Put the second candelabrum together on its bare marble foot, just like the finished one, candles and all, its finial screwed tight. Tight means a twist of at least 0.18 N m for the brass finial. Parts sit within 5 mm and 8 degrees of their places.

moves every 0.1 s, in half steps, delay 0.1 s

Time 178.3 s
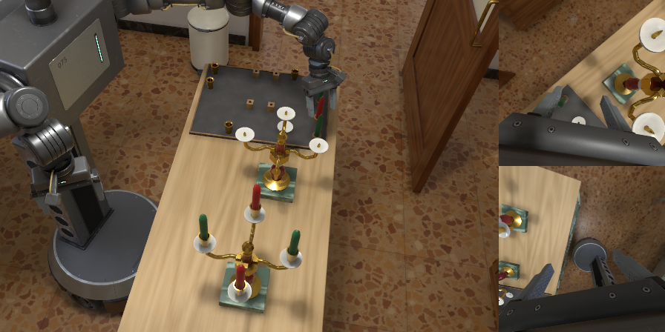C552 R409741410500600500406500467110e352667384 L568792537515594469411499454072e502715588

L444558577504500501500
L441562565504500501500
L438570559505500503500
L442580549505500503500
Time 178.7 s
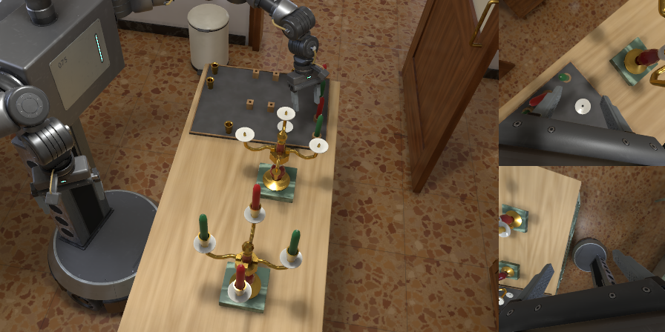C552 R409741410500600500406500467110e352667384 L557804552515595472411500454072e499721608

L447588538505500503500e486540540
L461588524504500501500e491538520
L474580514e497536505
L487562508
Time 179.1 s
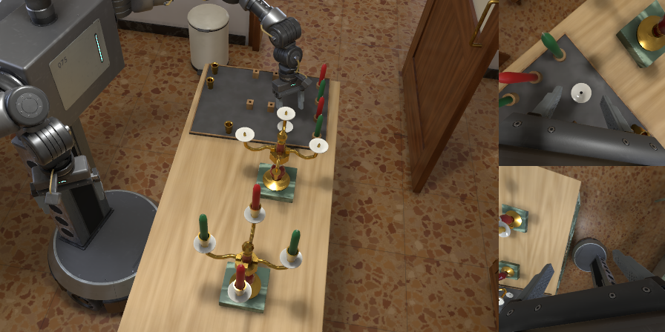C552 R409741410500600500406500467110e352667384 L548821559513596475411500454072e496729613

L493542505
L498520502
hold
hold
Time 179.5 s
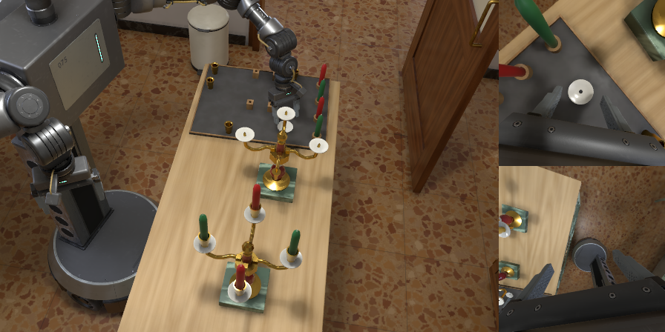C552 R409741410500600500406500467110e352667384 L546829560513596475411500454072e496732613

hold
L498524498
L496548499
L496554501
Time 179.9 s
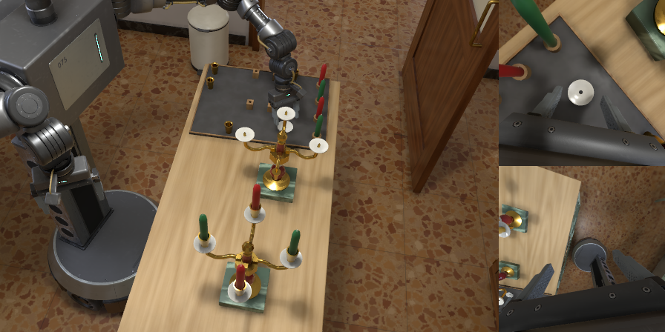C552 R409741410500600500406500467110e352667384 L546833559513596475411500454072e496735612

L500540500
L502526500
L500514500
L500506500
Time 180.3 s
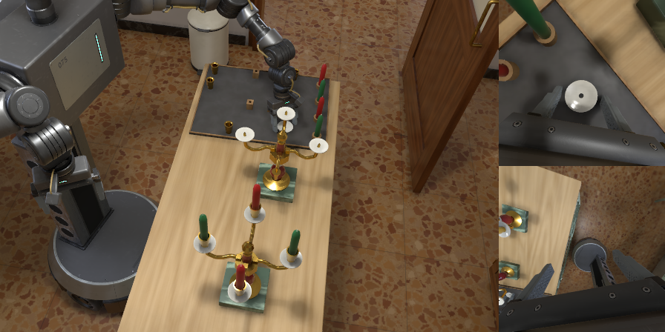C552 R409741410500600500406500467110e352667384 L546839560513596475411500454072e496739610

hold
hold
L500500500500500500472
hold
hold
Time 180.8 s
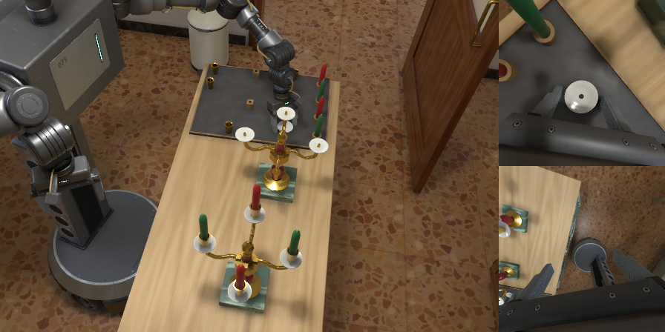C552 R409741410500600500406500467110e352667384 L546840560513596475411500454072e496739610

hold
hold
hold
L500496500
L500482500
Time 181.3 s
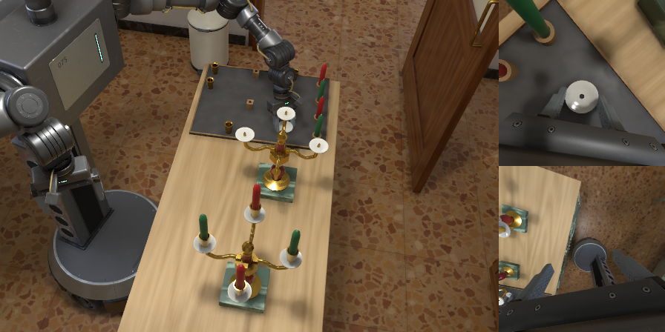C552 R409741410500600500406500467110e352667384 L546840559513596475411500454056e496739610

L502466498
L502450498
L501440496
L499444496
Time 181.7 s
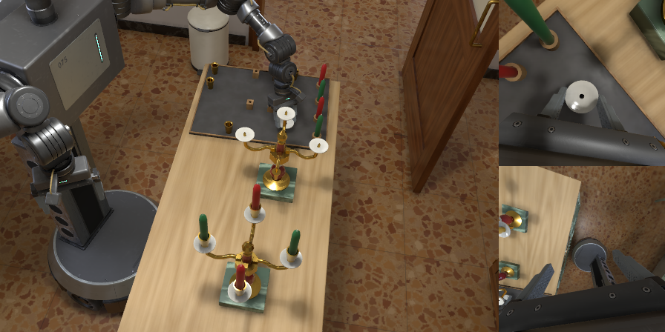C552 R409741410500600500406500467110e352667384 L546832559513596475411500454056e496736611

L499456496e505466503
L500474498e506480499
hold
hold
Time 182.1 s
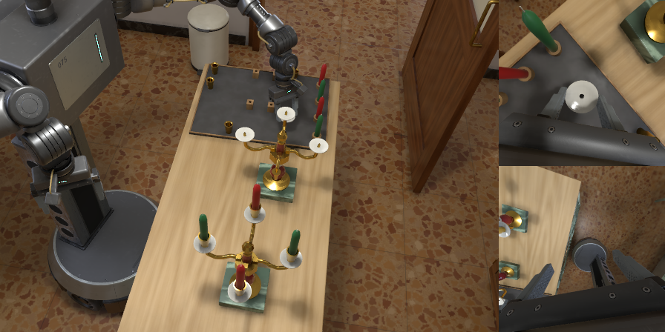C552 R409741410500600500406500467110e352667384 L546824558513596475411500454056e496730613

hold
hold
hold
L497472496
L495440493
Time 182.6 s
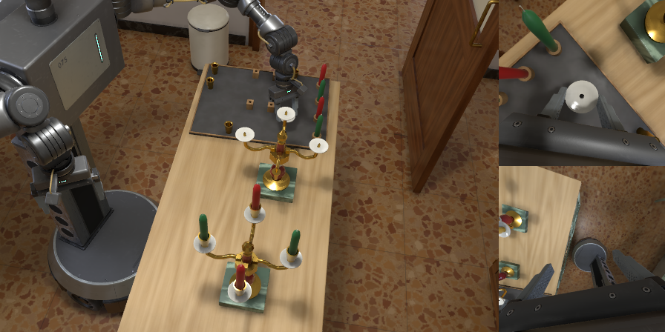C552 R409741410500600500406500467110e352667384 L546824559513596475411500454056e496730613

L496412484
L495400479502500502500
L494392471
L495392464e504438487
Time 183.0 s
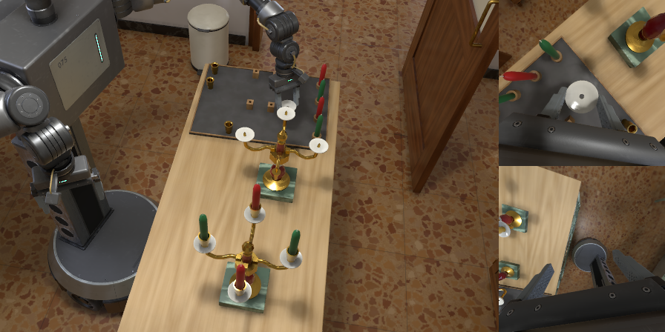C552 R409741410500600500406500467110e352667384 L545807555513596476411500454056e496722615

L493396454
L490402447
L486408433
L485416421
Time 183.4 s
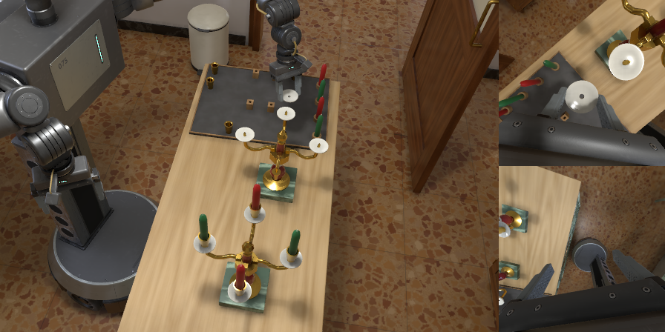C552 R409741410500600500406500467110e352667384 L543784544513596476411500454056e498709608

L485426409e510440428
L484436405502500500500e507438420
L482446402e504450417
L479458398e501462411
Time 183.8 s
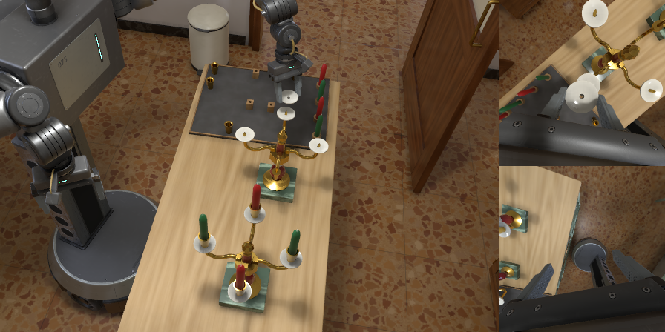C552 R409741410500600500406500467110e353667384 L541772528513596477411501454056e499700597

L480466392e497462406
L480474390e494470400
L480484390
L480488388
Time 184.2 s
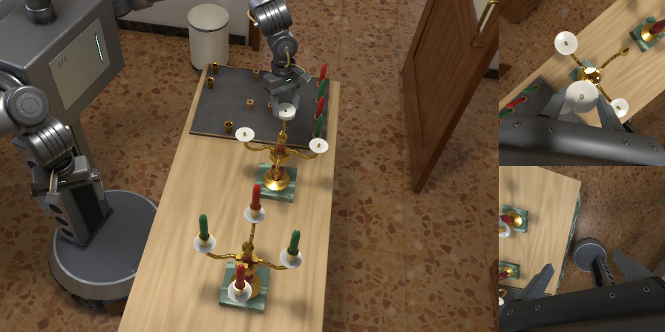C552 R409741410500600500406500467110e353667384 L536765506513596477411501454056e499693578

L482492387
L482496389500500498500
L481506394
L482516402
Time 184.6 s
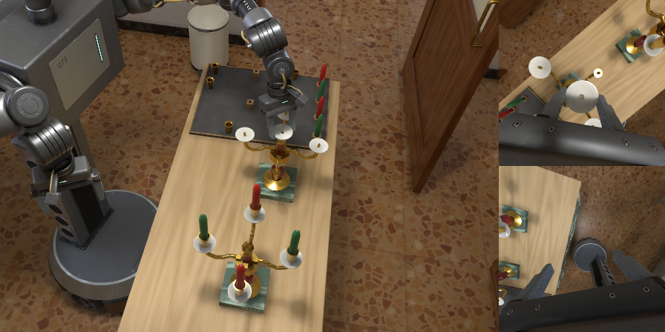C552 R409741410500600500406500467110e352667384 L532764481513596477411501454056e494693550

L485526425
L491530453
L499522482
L501508496500500500500
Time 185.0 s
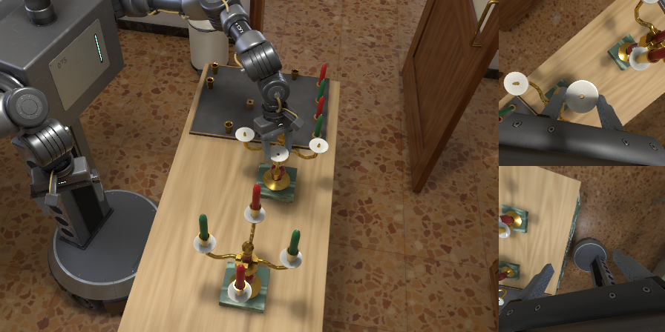C552 R409741409500600500406500467110e352667384 L530769469513596477411501454056e490697539

hold
hold
hold
L500522500
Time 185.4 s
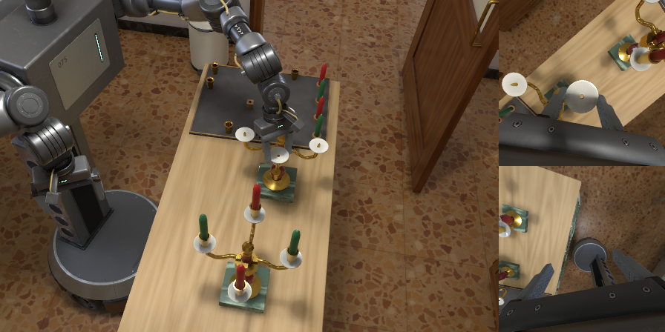C552 R409741410500600500406500467110e352667384 L530770469513597477411501454056e490698538

L498544502
L498552502e509526507
L500540500e505514505
L500530500e505516503
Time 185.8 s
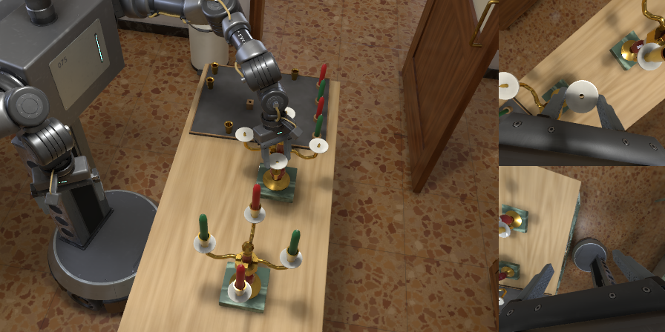C552 R409741410500600500406500467110e352667384 L530778469513597477411501454056e491701538

L500522498e502514502
L500520500500500498500e502512498
L500522500e502512498
L500524500e504520499
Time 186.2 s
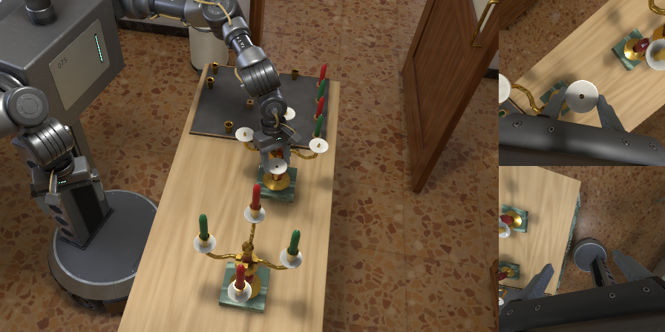C552 R409741409500600500406500467110e352667384 L530783469514596477411502454056e491705538

L500524500e501516496
L500516500
hold
hold
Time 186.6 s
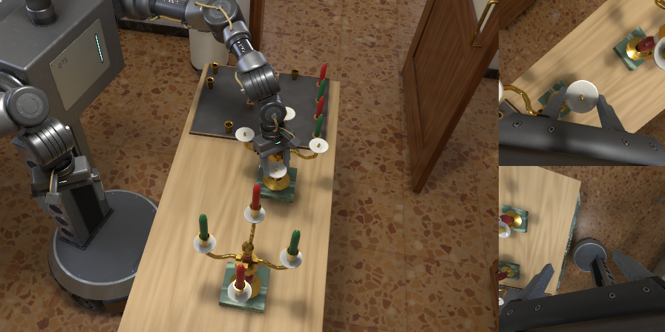C552 R409741410500600500406500467110e352667384 L530786469514596477411502454056e492707538

hold
hold
L500502500500500502516
hold
L500502500500500500500
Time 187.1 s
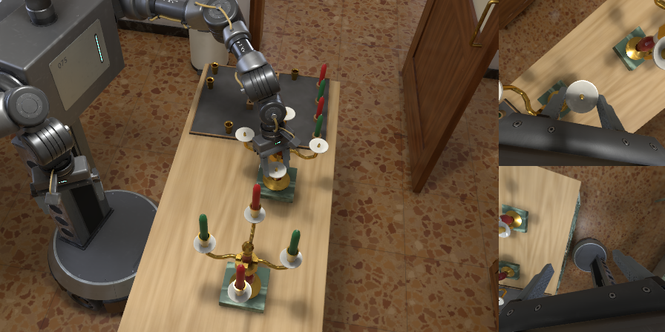C552 R409741410500600500406500467110e352667384 L530786469513596477411501454061e492707538

hold
L500486502
L498464502
L491448520
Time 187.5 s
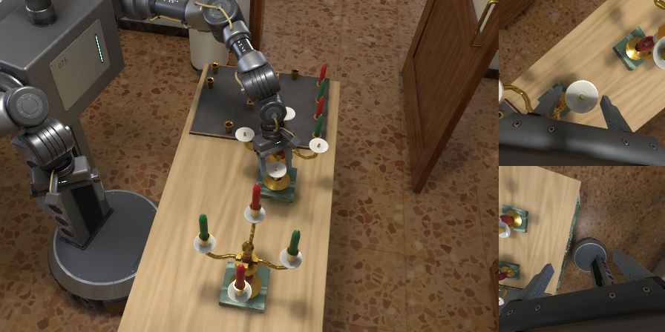C552 R409741410500600500406500467110e352667384 L530785469514596477411502454072e492707538

L477448552500502500500
L466460584502504502472
L460476601502506502500
L457490607505506503500
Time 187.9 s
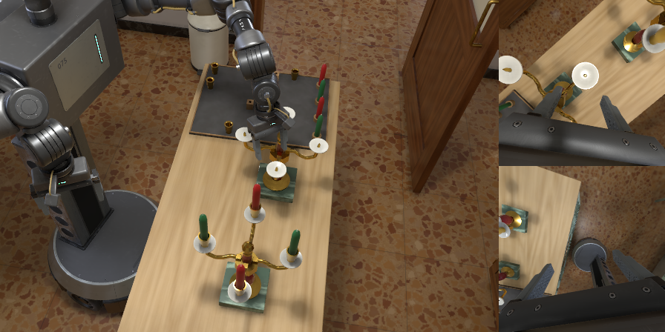C552 R409741410500600500406500467110e352667384 L524775483513597478410502456061e497699556

L457500607505506503500e520490608
L456508605505506503500e513492603
L456516605505506503500
L455524607505508503500
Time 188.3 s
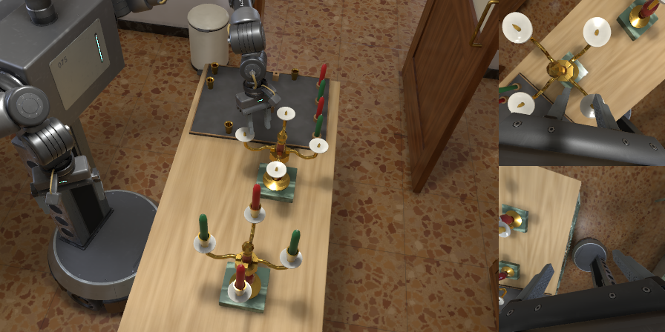C552 R409741410500600500406500467110e352667384 L516776502512597479409502459044e500697572

L453530608505508503500
L452540604505506503500
L456548599505506503500
L457556597505508503500
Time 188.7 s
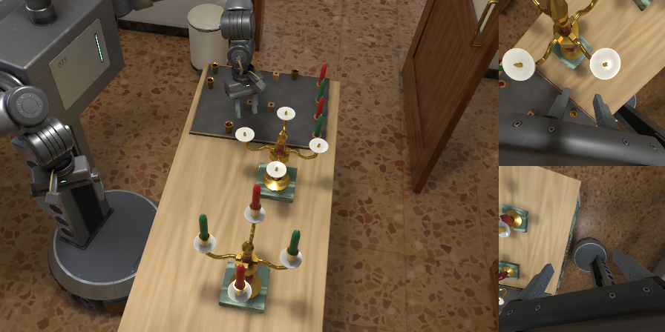C552 R409741410500600500406500467110e352667384 L506784525509598482407502464044e500702597

L459560593505508503500e487532579
L462566586505506503500
L467576578505506503500
L469584569505506503500
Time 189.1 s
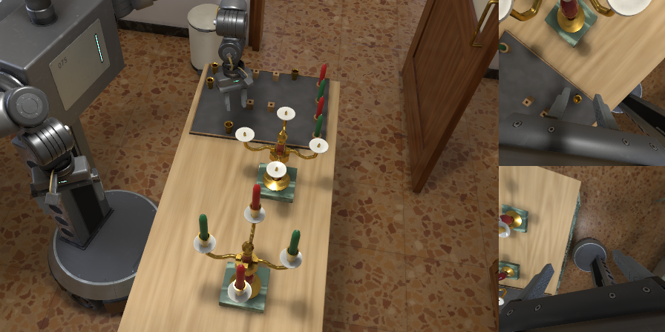C552 R409741410500600500406500467110e352667384 L499795541507598484405501468044e498707608

L474592558505508503500
L480594545
L486592532502504502500e494552513
L493578519
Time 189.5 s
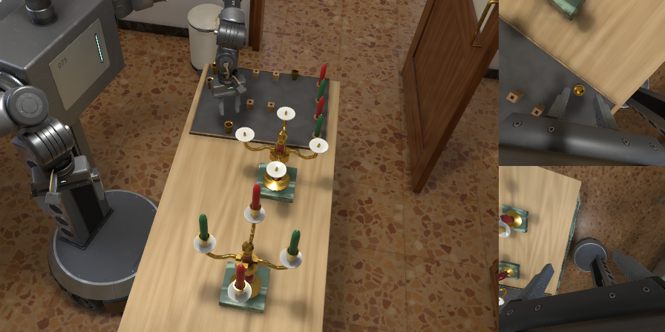C552 R409741410500600500406500467110e352667384 L494816553504599486404500473044e495722617

L497554510500502500500
L499532504
L500512502
hold
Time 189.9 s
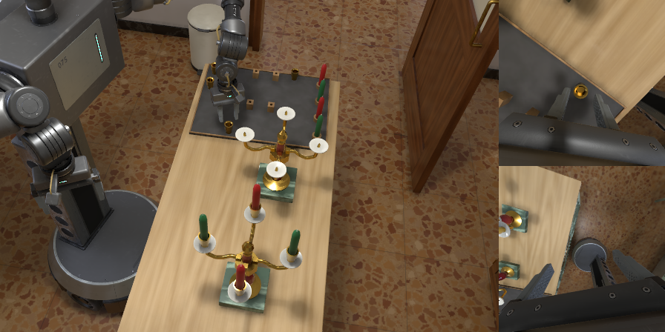C552 R409741410500600500406500467110e352667384 L494824554504599486404500473044e495726618

hold
L500524500
L500548500
L500552502
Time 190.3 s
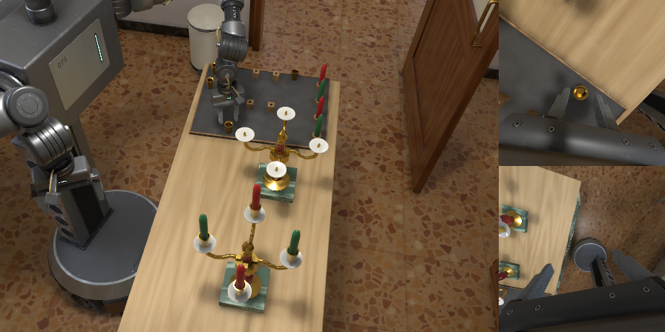C552 R409741410500600500406500467110e352667384 L494829554504599486404500474044e495730617

L502540502
L502524502
L500514500
L500506500
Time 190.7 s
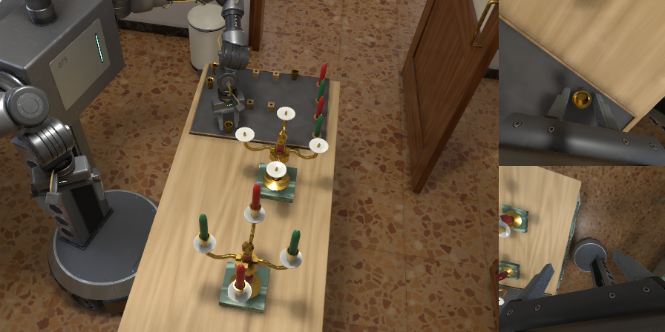C552 R409741410500600500406500467110e352667384 L494835554504599486404500473044e495734616

hold
hold
L500500500500500500475
hold
hold
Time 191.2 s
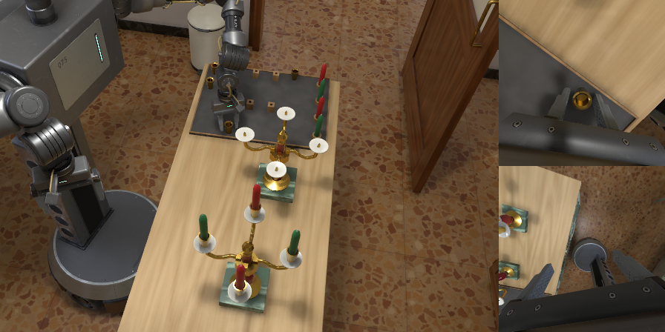C552 R409741410500600500406500467110e352667384 L494835554504599486404500473044e495734616

hold
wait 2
L500496500
L500478500
L500456498
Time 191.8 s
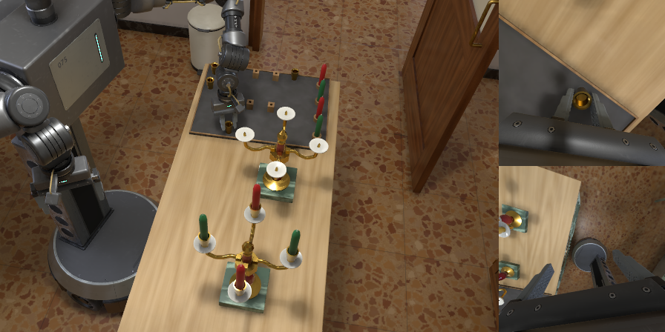C552 R409741410500600500406500467110e352667384 L494835554504599486404500474031e495734616

L503440495e504458501
L505438491
L505460493
L504484497
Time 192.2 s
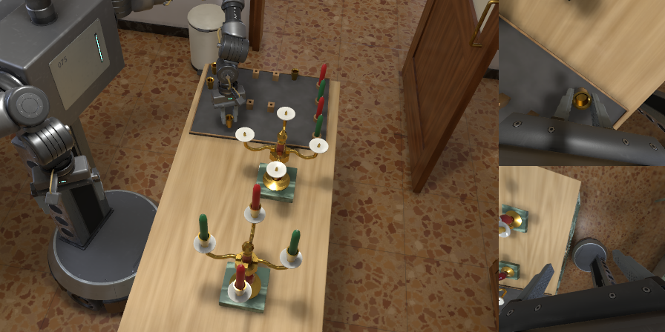C552 R409741410500600500406500467110e352667384 L495824553504599486404500474031e495727617

hold
hold
hold
L508470487
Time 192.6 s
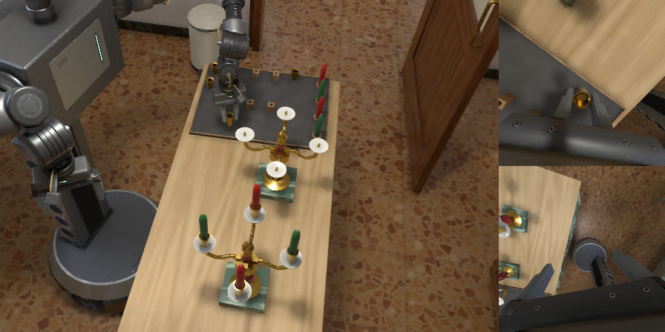C552 R409741410500600500406500467110e352667384 L495822553504599486404500474031e495726617

L520440473
L533418459502500500500
L538414452
L540414444e515440447
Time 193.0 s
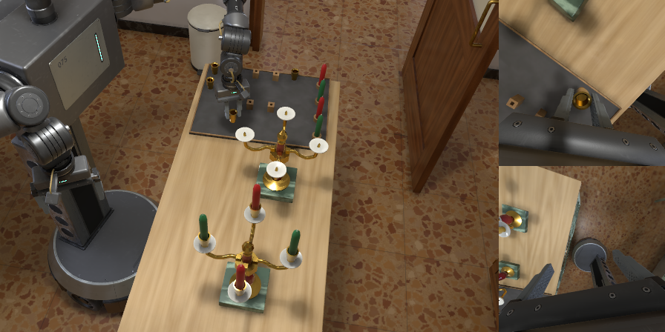C552 R409741410500600500406500467110e352667384 L499813549504599486404500473031e497720614

L542418439502500500500
L541422435
L541424432
L544426425e505442422
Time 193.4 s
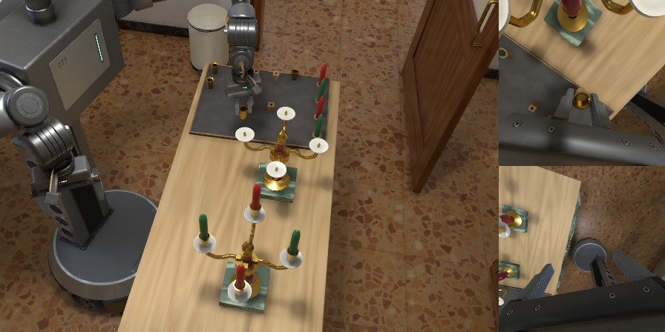C552 R409741410500600500406500467110e352667384 L508794535504599488404500473031e500707599

L547428419502500500500e500432413
L544432415e497442406
L540436409e493454406
L535442406e486454399
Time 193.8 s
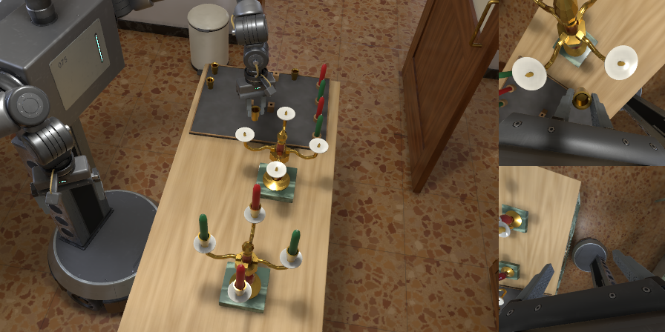C552 R409741410500600500406500467110e352667384 L516781521504599489404500473031e500697586

L533446404e478454390
L532450402502500498500e472464387
L534454398
L529464395
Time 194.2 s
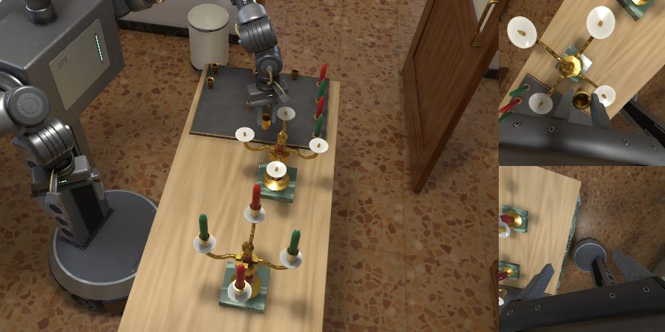C552 R409741410500600500406500467110e352667384 L523770501504599489404501473031e496689564

L523474394
L518490398
L515504405
L510518428e439554385
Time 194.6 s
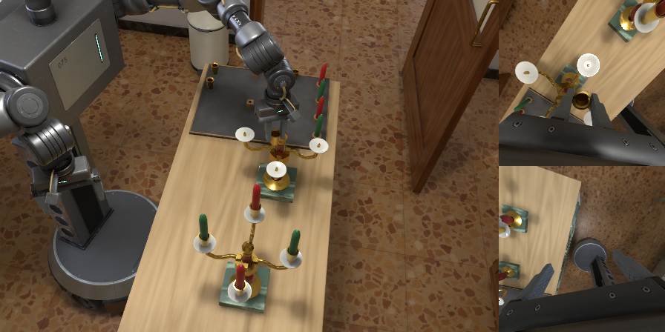C552 R409741410500600500406500467110e352667384 L528765480503599490404501474031e486690536

L507526452e460548429
L505522481
L506510497
hold
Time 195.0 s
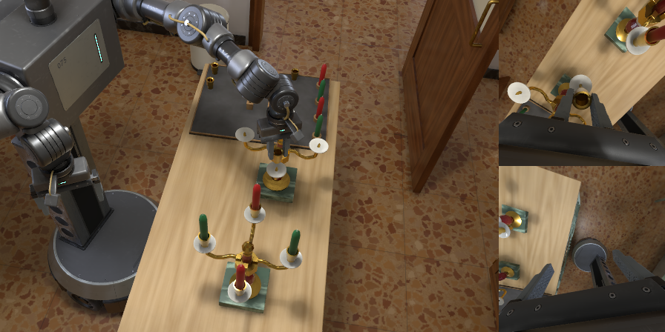C552 R409741409500600500406500467110e352667384 L529769469504599490404501474031e477700519

hold
hold
L498516498
L500532500
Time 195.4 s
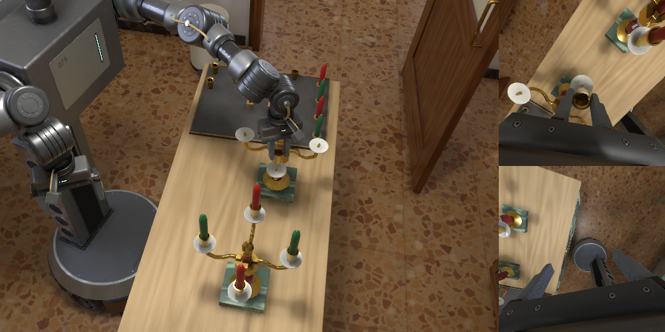C552 R409741410500600500406500467110e352667384 L530769469504599489404501473031e477700519

L500536502500500498500
L502526502
L500520500
L500518500
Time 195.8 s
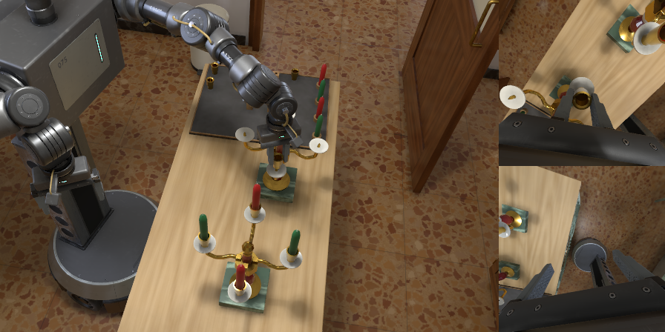C552 R409741410500600500406500467110e352667384 L530775469505599489404502473031e479703520

L500518500
L500520502
L500514502
hold
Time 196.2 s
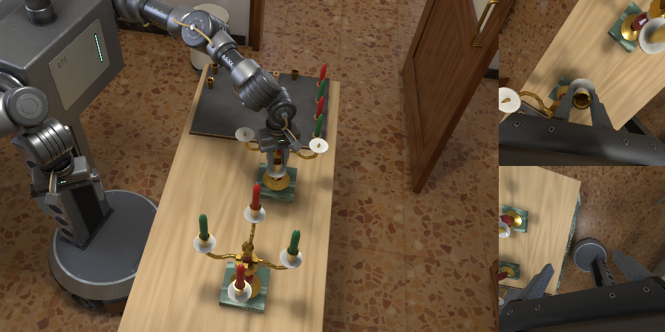C552 R409741409500600500406500467110e352667384 L530779469505599489404502473031e480705520

hold
hold
hold
L500502502500500502515
L500502502500500500513
